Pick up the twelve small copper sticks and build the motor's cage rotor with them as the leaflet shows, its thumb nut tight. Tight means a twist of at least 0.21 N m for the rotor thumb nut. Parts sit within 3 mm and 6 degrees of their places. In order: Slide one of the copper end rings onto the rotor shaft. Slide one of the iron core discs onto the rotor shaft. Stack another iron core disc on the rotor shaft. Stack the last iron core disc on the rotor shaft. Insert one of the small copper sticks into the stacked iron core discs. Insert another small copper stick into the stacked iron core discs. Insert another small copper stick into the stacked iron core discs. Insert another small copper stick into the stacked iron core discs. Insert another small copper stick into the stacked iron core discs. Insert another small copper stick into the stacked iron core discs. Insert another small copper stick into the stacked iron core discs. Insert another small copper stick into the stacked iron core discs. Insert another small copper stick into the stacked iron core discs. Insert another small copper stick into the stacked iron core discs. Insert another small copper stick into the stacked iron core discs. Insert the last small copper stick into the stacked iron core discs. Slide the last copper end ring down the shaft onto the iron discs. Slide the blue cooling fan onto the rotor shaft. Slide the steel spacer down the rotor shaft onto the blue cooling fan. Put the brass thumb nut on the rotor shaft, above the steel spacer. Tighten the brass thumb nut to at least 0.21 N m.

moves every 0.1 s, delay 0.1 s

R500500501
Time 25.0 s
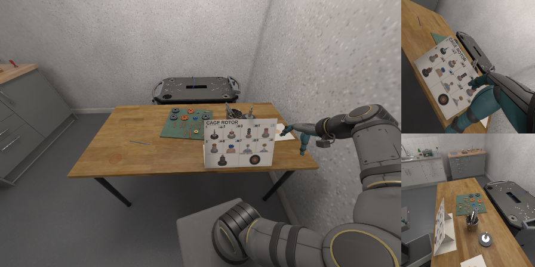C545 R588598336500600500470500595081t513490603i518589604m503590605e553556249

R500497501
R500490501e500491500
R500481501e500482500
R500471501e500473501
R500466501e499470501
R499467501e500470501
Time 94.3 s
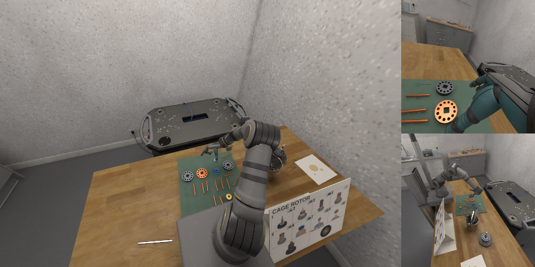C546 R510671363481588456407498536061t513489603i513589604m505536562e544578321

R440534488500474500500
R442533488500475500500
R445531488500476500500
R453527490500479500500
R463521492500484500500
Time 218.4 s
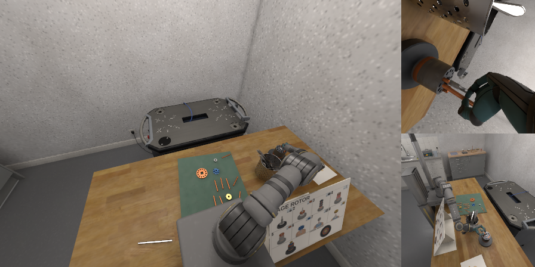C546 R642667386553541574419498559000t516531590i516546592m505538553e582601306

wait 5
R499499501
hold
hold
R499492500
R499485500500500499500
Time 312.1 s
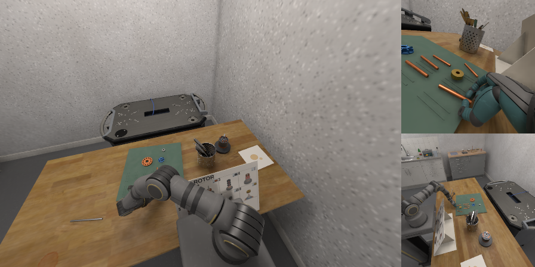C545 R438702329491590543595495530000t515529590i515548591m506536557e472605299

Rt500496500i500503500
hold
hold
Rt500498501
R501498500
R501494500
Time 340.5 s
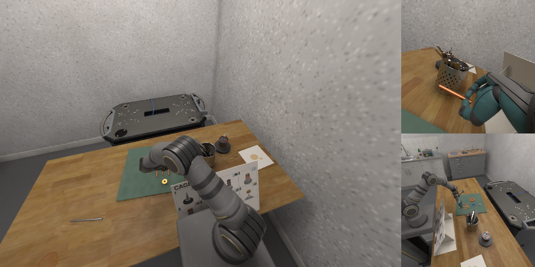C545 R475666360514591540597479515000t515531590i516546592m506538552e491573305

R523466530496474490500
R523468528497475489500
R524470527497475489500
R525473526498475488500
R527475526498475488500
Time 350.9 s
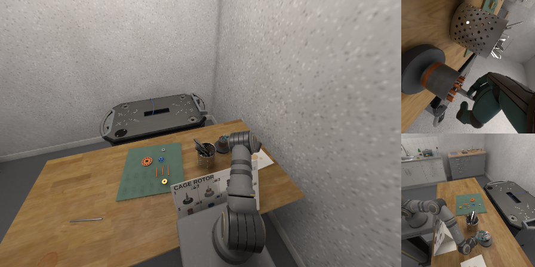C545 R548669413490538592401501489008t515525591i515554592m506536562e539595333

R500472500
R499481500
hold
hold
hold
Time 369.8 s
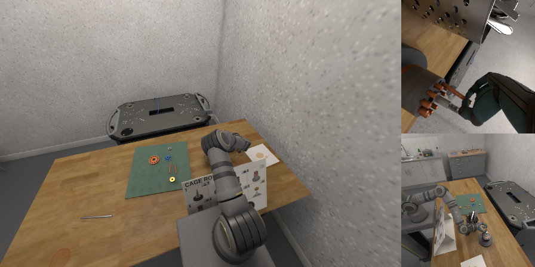C545 R544665423527542587405498530000t515531590i516546591m506537552e512594335

hold
R499501499501500499500
R499501499502500498500
R498502498502500497500
R498502498503500497500
R498503498503501497500
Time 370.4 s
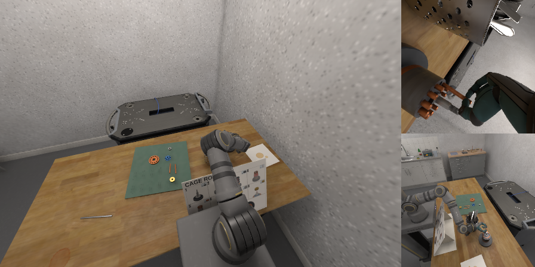C545 R543665423528540588405499530000t515531590i516546591m506537552e511594335

R498503498503501497500
R499507499503501497500
R499512499
R499519499
R500522499501500499500
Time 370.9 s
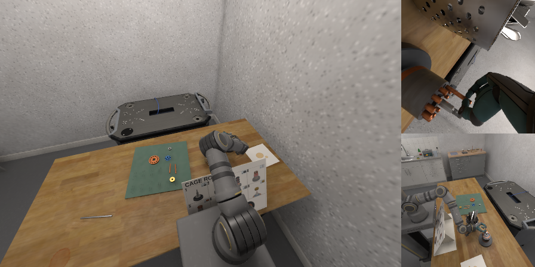C545 R545670417531536588405501533000t515531590i516546591m506537552e511598330

R500518500
R500511500
hold
hold
hold
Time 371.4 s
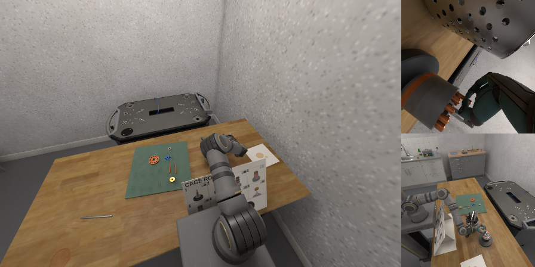C545 R543673422530535589405502531000t515531590i516546591m506537552e511600336

hold
Rt500502499i500497499
Rt501500500i500499500
Rt500499500i500501500
Rt500498500i500502500
Rt500497500i500503500
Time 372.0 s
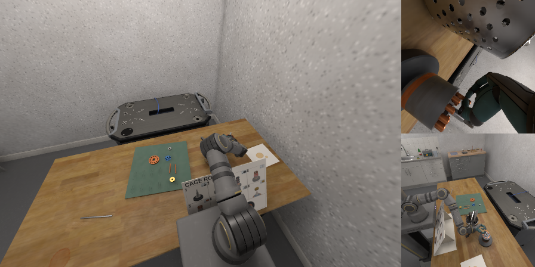C545 R543673422530535589405502531000t515530591i516547591m506537552e511600336

Rt499495500i499506500m500500502
Rm500500505
Ri499504500m500498506
Rm500499506
Rm500500505
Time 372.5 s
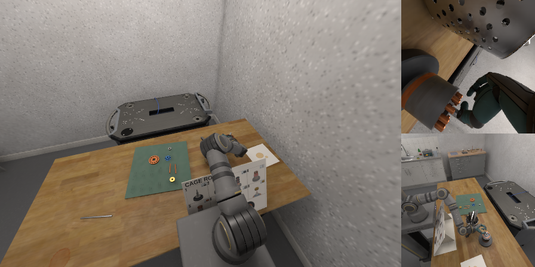C545 R543673422530535589405502531007t515525590i515553592m506536558e511600336

R500496500
R500490500e496496498
R500481500m500500501
R501472500
R501468500
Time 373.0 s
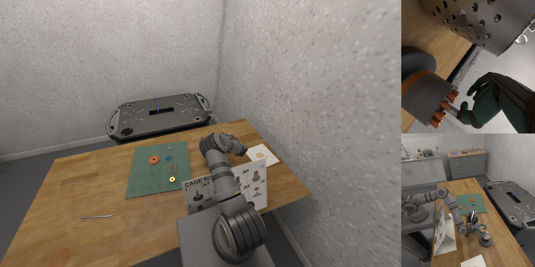C545 R543669422530535589405502531008t514525591i515554592m506536562e509597335

R500469500
R500476500
hold
hold
hold
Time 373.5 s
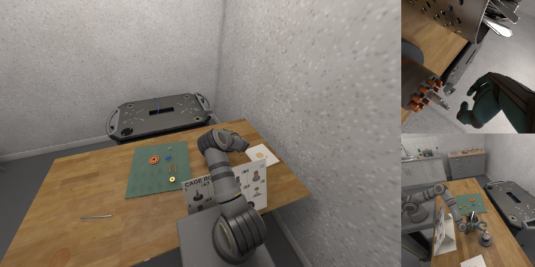C545 R545662417531535588405502533008t514525591i515554592m506536562e509593328

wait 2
R496496498500502503500t500501500i500499500
R491493496499505507500t501503499i501496499m500500499
R484488493499509512500t500501500i500499500m499500501
R479485490498513516500t500503499i500497499m499500500
R475482486499515519500t500499500i500499500m500500501
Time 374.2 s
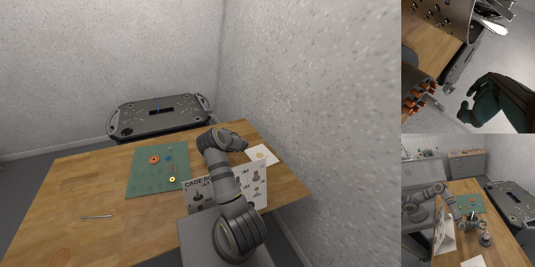C545 R540658421532538587407495536005t515527590i515552591m505536562e506587331

R473480482499517521500t500501499i500497499m500500499
R472480478500518521500t500500501i500501501m500500501
R472480475500518521500
R473481474500518520500m500500501e485469468
R475481476501518520500i500501500
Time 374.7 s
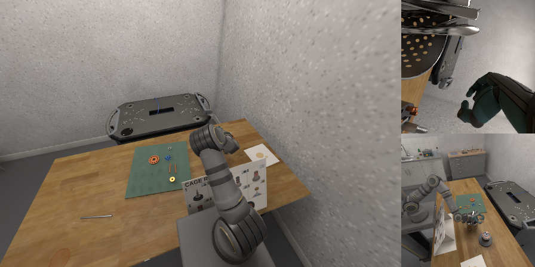C545 R532652408540548578422473557004t515527591i515551592m505536562e502575315

R477481478502518520500
R478481481502518521500
R479482483503517521500
R479483484503517522500
R480485486504517522500
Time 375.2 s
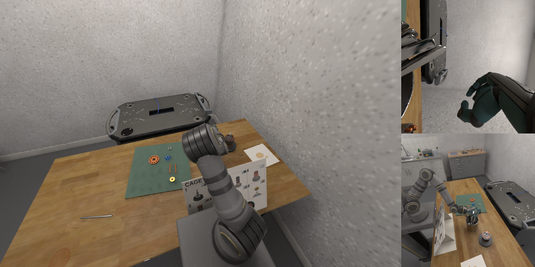C545 R524646400543558570447453571004t515527591i515552592m505536563e499567304

R479487488505516522500
R479491489506516521500
R479493490506516521500
R478496491507516521500
R478498491507517521500
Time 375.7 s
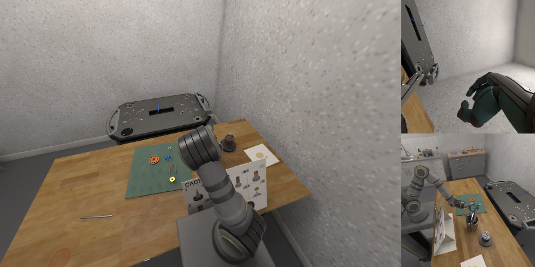C545 R515642395539565565479438575004t515527591i515552592m505536563e497563298

R477500491507517520500
R477503491507518520500
R475506489507518519500
R475510487507519519500
R472514484506519519500
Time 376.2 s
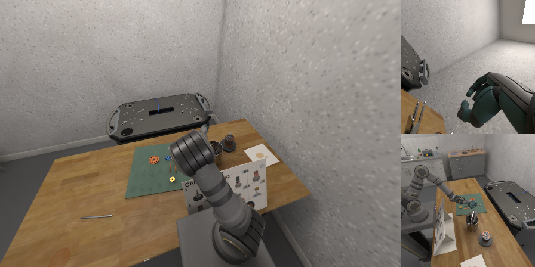C545 R506642391536569563513430570004t515527591i515552592m505536563e492566296

R470518481505520519500
R468523477503520519500
R466527473502520519500
R465531471501520519500
R463534469500519519500
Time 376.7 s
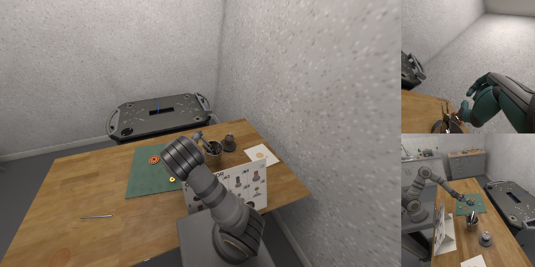C545 R494650383533574558547433558004t515527591i515552592m505536563e486571296

R461536468499519520500
R460538468498518521500
R458539468498517522500
R458541468498516523500
R457541469498516523500
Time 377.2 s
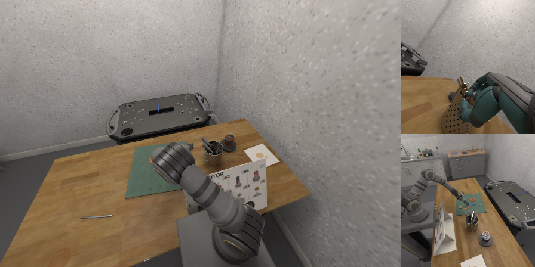C545 R479664371525582551575450544004t515527591i515552592m505536563e480579298

R456541470498516523500
R456540472498517522500
R456539474499517522500e486528502
R457537476499516521500
R459534477499515520500
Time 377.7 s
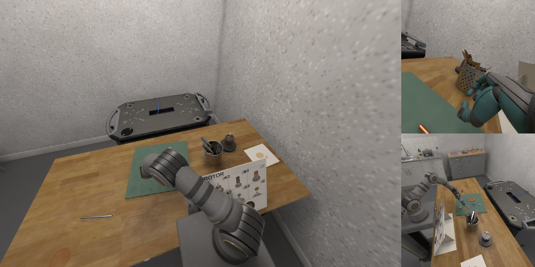C545 R462680360511588545593475526004t515527591i515552592m505536563e475589299

R464529481499513517500
R472523485499511514500
R482515491
hold
hold
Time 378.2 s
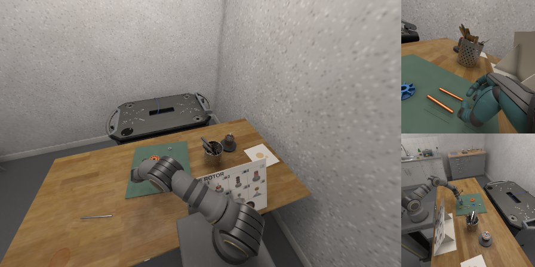C545 R450690353501590544599494511004t515527591i515552592m505536563e473596300

hold
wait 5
R502499501
hold
hold
hold
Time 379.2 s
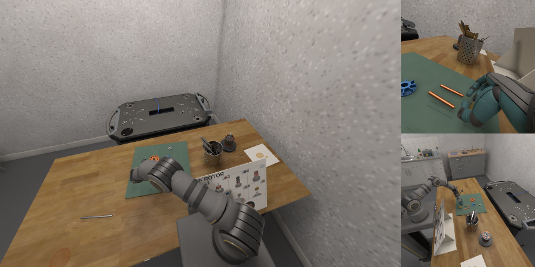C545 R449690353500590544599495511004t515527591i515552592m505536563e473596300

hold
R500506508
R500513516
R500521520
R500526519
R500526513
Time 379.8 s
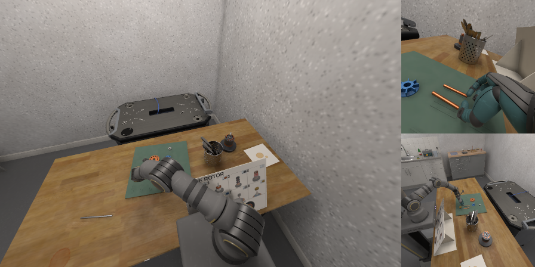C545 R449694357500590543599495510004t515527591i515552592m505536563e473603302

R500523507
R500515503
hold
R501503501
hold
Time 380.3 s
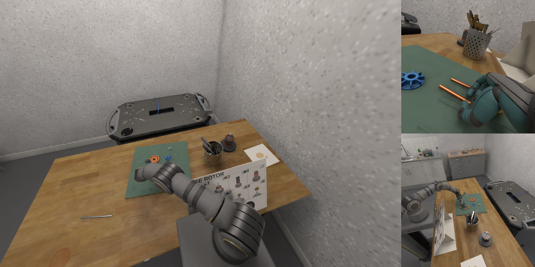C545 R449701360500590544599495511004t515527591i515552592m505536563e472609303

hold
hold
R501500501500500501500t500503500i500497500
Rt500505500i500495500
hold
Rt500504500i501495500
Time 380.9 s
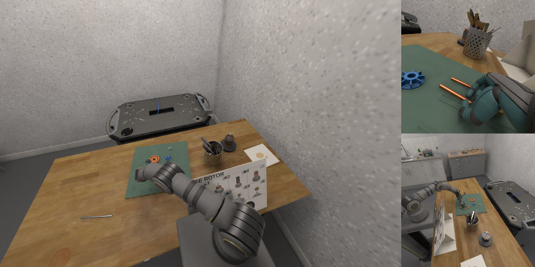C545 R449701360500590544599495511000t515531591i515548592m505536563e472609303

Rt500503500i501495500
Rt500499499i500499499
R502501501t500502497i500497497m500500499
R504502501t501505496i501495496m500500497
R505504501
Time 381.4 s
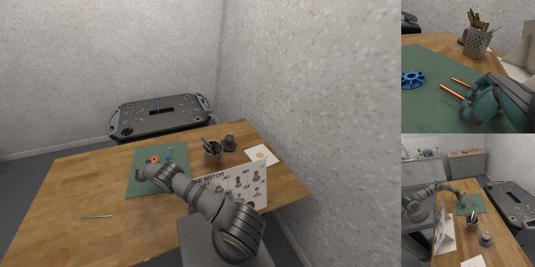C545 R449702360499590544599496511000t515530590i516547591m505536562e472609304

R504506500m500500497
R503505501m500500497
R503503501
R503501501i500496498m500500497
R503499501
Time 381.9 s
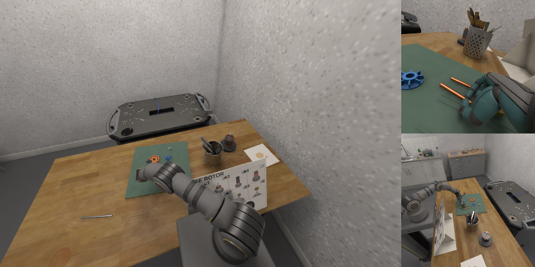C545 R449702360499590544599496511000t516530590i516547591m505536557e473609304

R503497501
R502493500m500500498
R501488500
R500482500
R500479500i501495498m500501498e500483496
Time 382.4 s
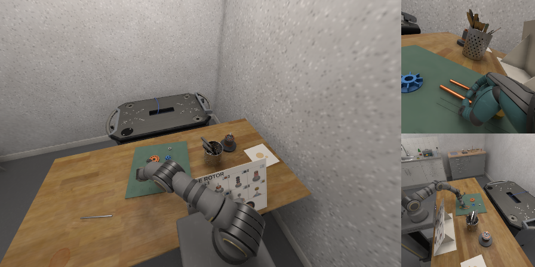C545 R450699360499590544599496511000t515531590i516547591m505536554e473606304

R501478500
R501482500
hold
hold
hold
